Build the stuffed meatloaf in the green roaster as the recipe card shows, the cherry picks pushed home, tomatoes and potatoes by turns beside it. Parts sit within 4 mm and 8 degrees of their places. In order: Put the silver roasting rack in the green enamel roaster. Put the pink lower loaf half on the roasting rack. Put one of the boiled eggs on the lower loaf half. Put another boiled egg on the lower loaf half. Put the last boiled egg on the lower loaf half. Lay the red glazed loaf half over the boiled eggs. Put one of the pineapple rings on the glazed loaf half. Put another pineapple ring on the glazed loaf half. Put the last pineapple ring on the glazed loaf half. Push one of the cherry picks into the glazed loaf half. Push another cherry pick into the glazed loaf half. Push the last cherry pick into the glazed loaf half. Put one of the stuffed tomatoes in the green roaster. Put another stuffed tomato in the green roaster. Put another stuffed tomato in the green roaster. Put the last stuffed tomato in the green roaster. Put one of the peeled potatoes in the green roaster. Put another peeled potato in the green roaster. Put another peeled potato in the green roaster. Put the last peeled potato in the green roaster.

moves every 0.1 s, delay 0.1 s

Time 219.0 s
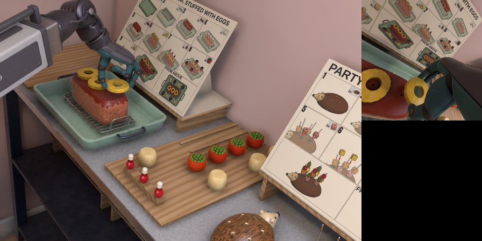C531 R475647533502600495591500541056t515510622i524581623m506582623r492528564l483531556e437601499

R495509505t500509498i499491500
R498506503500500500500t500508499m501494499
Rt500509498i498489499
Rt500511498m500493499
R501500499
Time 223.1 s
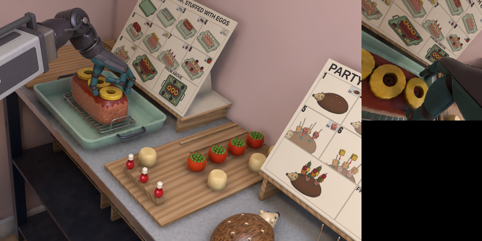C531 R470654536502600495591500540074t515503622i524591622m506592623r492530575l482531568e434608501

Rr499501502l500501502
R501496499l500501502
R500491499
R501486499
R502483499
R503482499
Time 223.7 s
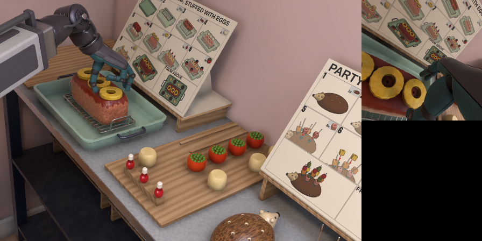C531 R470652536502600496591500541074t515503622i524591622m506592623r491531578l482532570e434605501

R504483500
R504486500
R504489499
R503494499
hold
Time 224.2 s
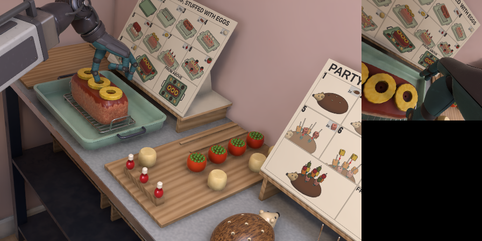C531 R471643536502600496591500540074t515503622i524591622m506592623r491531578l482532570e435598502

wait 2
Rt500499500i499502499m500495500
Rt500495500i496506498m499481497
Rt500491500i494509497m499463487
Rt500489500i494509497m500457473
Ri496506498m501468474
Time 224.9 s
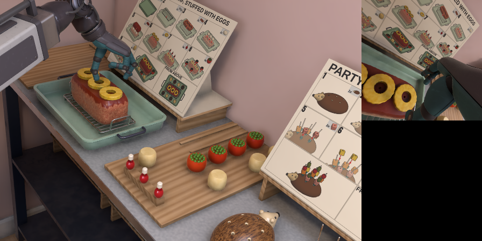C531 R471642536502600495591500540073t515500622i521596621m505578621r491531578l482532570e435598502

Rm501485483
Rm501494492
Rm500496493
Rt500502500i499499500m500497494
R503500498500498500500t500505500i499496501
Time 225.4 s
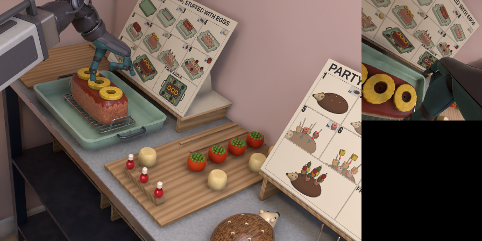C531 R471642536502600495591500540065t515490622i516603619m506538591r491531578l482532570e435598502

R505500497500495500500t500508500i499493502
R507500495500492500500t500510500i500491503
R508500493500490500500t500511500
R510499491501487501500t500511500i500493502
R512499490501484501500t500511500i500492501
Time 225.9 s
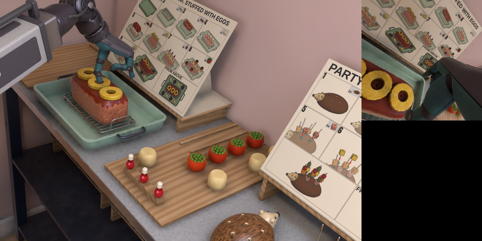C531 R473642534503600495587500550048t515502622i515593621m506536587r491531578l482532570e438598498

R512499489501483501500t500509500i500490501
R511500488501483501500t500506500i500489501
R511500487501482500500t500504500i500489501
R512500487501482500500t500504500i500489500
R512499486501482501500t500505500
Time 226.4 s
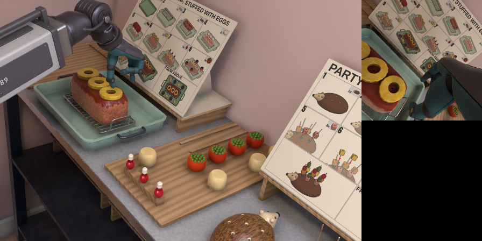C531 R478642529502600497569500572029t515514622i516580623m506536587r491531578l482532570e447598488

R511500485501482501500t500506500i500495500
R510500484501482501500t500507500i500496500
R511501482500482501500t500507500
R512501479500482501500t500501499i500494499
R511502477500482501500t501507497i501490498m500499497r500499497l501500498
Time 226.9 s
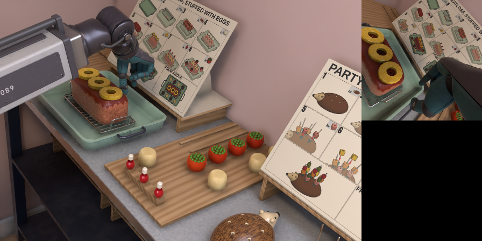C531 R484642521502600500538500592014t515524622i516569623m506536587r491531578l482532570e458598478

R510502476500483501500t500502500i500501500m500501500r500500499l501500500
R509502475500482501500t500504500i500499500m501500500
R507503475500482500500t500509498i500493499m500499497r500499497l501500498
R505503474499482500500t501515495i502484496m500498496r500499496l501499496
R505503474499483501500t499497501i499507501m500501502r500500501l500500502
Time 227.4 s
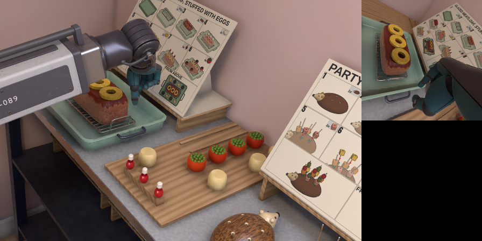C531 R489643510501600501509499600006t516529621i516564622m506536586r491531578l482532570e470599467

R505503479499486501500t499491503l500501502
R503503489499492501500
R501501497l500501502
Ri500501500
hold
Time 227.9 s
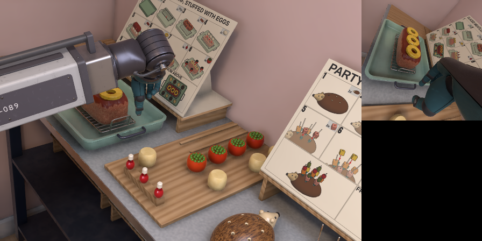C531 R491644500501600500486500599010t515528622i515568623m506537587r491531578l482532569e477599461

hold
R501501500
Re500500499
Re501499499
Re499497500
Re500498499
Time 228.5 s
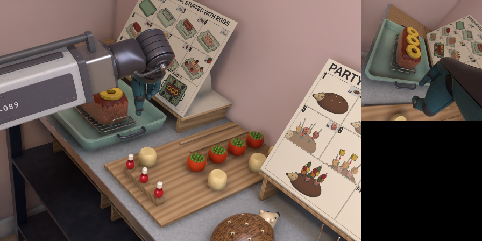C531 R491644500501600500486500599011t515527622i515568623m506537587r491531579l482532570e477599461

Re500498499
Re499496500
Re500496499
Re499496500
Re500496499
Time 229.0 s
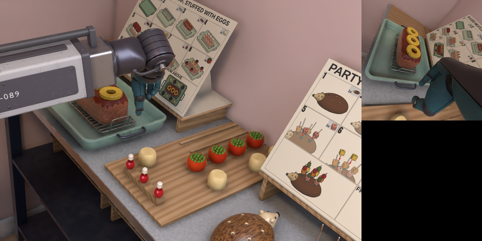C531 R491644500501600500486500599011t515527622i515568623m506537587r491531579l482532570e476597461

Re500496499
Re500497499
Re500497499
R501499500e500496499
Re500496500
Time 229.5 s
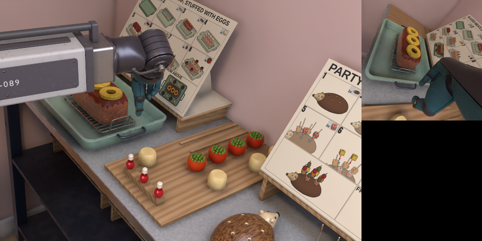C531 R491645500501600500486500599011t515527622i515568623m506537587r491531579l482532570e476596461

hold
hold
hold
hold
hold
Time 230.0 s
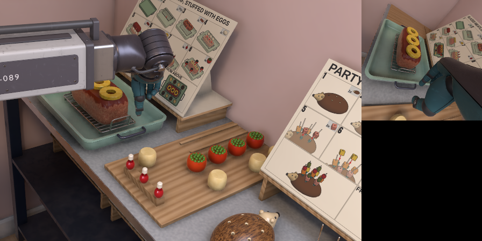C531 R491644500501600500486500599011t515527622i515568623m506537587r491531579l482532570e476595461

R501501495500498500500
R502502490500495500500
R502503485501492500500
R501504481500490501500
R501505477500487501500
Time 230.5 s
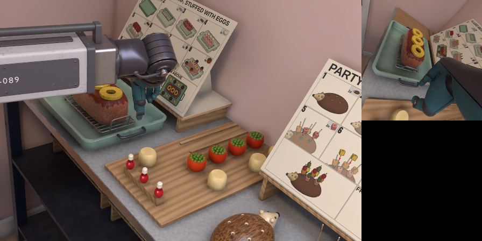C531 R491645495501600501477500597011t515527622i515568623m506537587r491531579l482532570e478595459

R501507474500485501500
R500510471500486501500
R499513469499488500500
R498517473499490500500
R497521479499492500500
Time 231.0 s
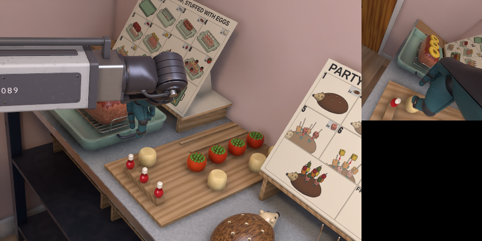C531 R491651480500600501455499589011t515527622i515568623m506537587r491531579l482532570e483599449

R498521487
R500519493
R500514497
R500510499
hold
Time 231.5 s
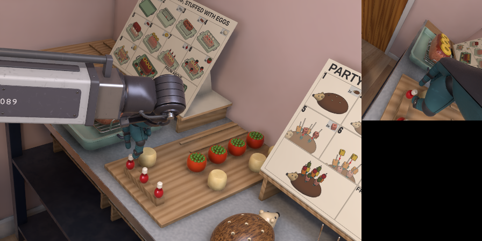C531 R490660475500600500450500587011t515527622i515568623m506537587r491531579l482532570e484607445

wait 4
R501500501
hold
hold
hold
R501504500
R500507499
